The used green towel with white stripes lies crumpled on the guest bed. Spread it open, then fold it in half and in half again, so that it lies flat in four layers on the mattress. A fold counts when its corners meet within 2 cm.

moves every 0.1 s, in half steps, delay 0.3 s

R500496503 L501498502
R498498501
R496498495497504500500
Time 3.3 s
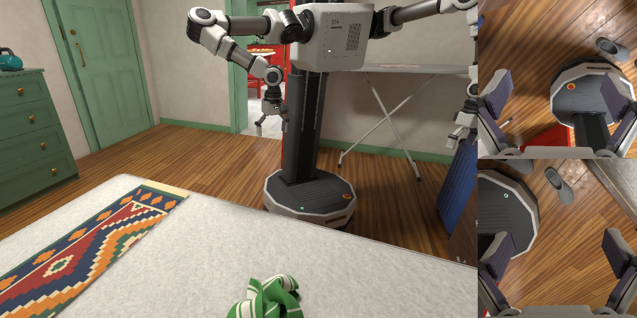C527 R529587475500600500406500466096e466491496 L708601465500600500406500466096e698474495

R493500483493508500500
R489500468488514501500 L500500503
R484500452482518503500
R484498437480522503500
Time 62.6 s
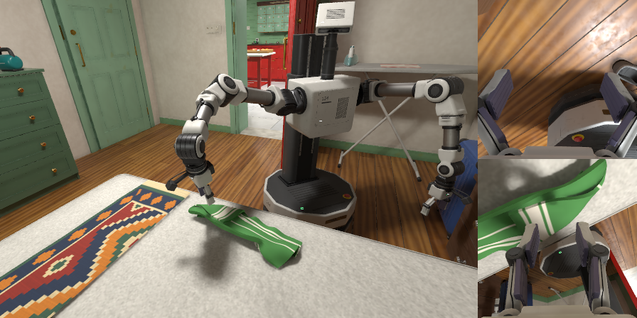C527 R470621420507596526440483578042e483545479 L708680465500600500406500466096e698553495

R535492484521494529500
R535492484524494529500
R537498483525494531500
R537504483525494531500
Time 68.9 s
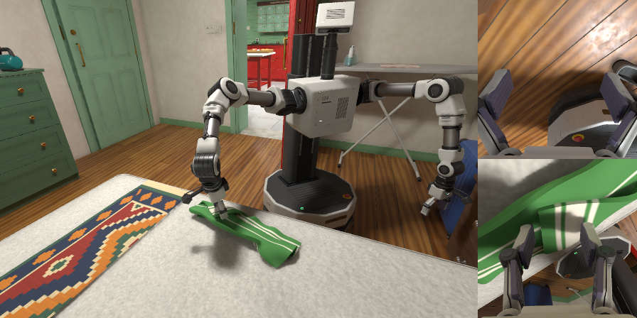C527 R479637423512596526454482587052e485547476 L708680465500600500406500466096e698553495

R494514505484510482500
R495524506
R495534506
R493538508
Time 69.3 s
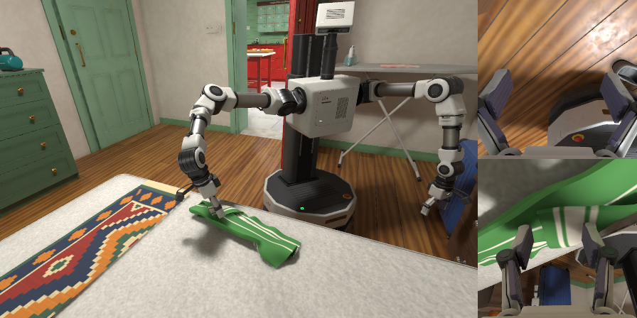C527 R477637423532594509463504593056e472555490 L708679466500600500406500466096e698553495

R495526506
hold
hold
hold
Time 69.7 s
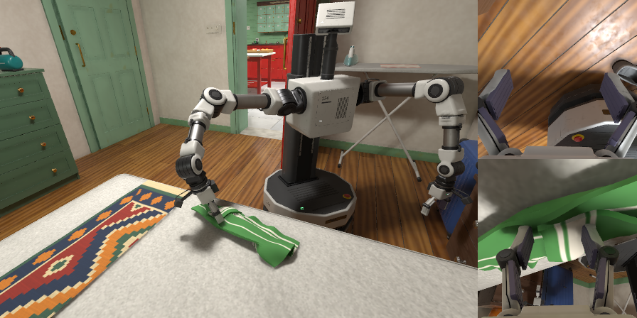C527 R476644424534594507463506593056e471558490 L708680465500600500406500466096e698553495

hold
R505490504
R508484504
R514486509
R517496513
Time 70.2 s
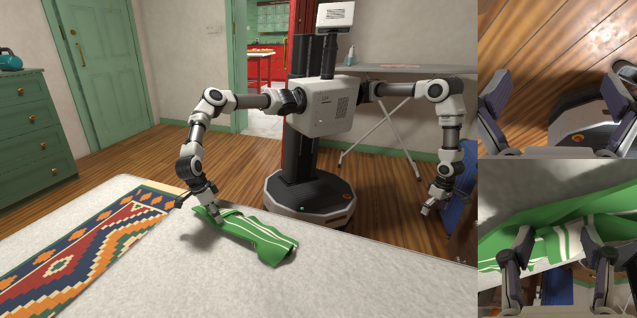C527 R476645424534594507463506593056e471559489 L708680465500600500406500466096e698553495

R517506513
R510514510
R505512506
hold
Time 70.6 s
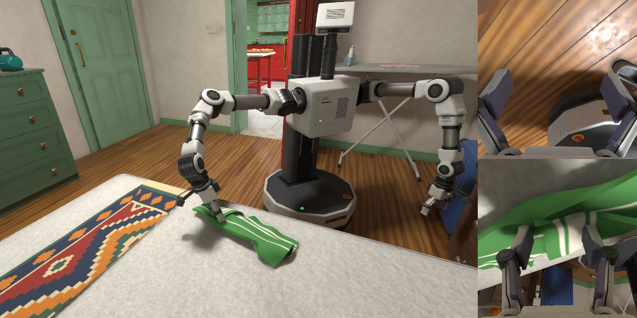C527 R478643425534594507463506593056e469560493 L708680465500600500406500466096e698553495

hold
hold
hold
R498498511506498501490
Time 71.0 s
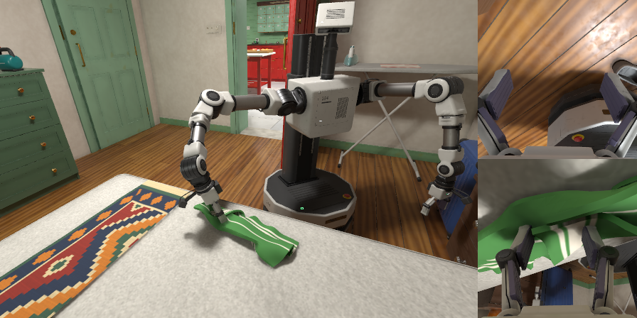C527 R479645425534594507463506593056e469560492 L708679466500600500406500466096e698553495

R493498518512496503490
R492496523515494507490
R492492523515494507490
R492492523515494507490
R492492523512496506490 L501498502
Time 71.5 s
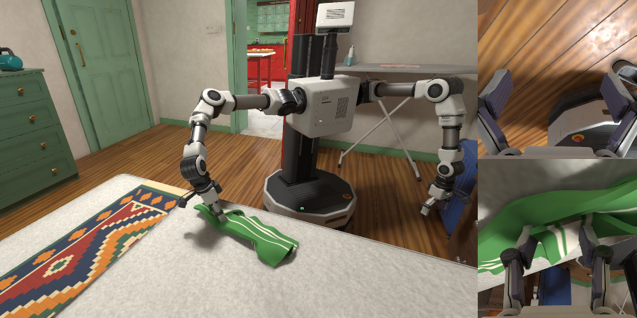C527 R478645427533594511462502592046e470559491 L708680466500600500406500466096e698553495

R496496518508496504490
R500496510504498502490
R501498504503500500490
R501496504500500500490
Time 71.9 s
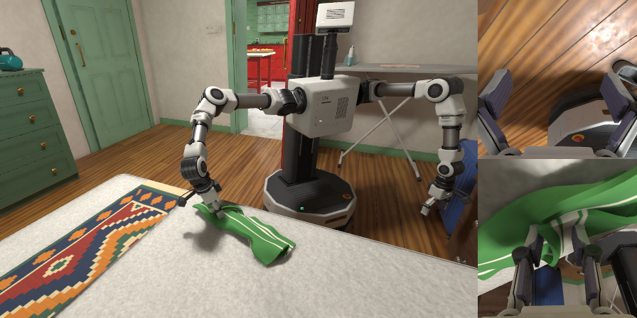C527 R477644430528594521459492591027e472557488 L708680465500600500406500466096e698553495

R501496504500500500490
R501496504500500500491
R501498502500500500491
R501498502500500500492
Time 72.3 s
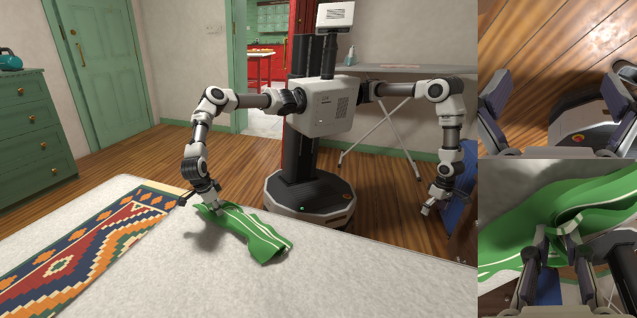C527 R476644431527593523458490590018e473557488 L708680466500600500406500466096e698553495

R502490506504498505492
R504472512511496514492
R509456516518494524500
R510448517521492529500
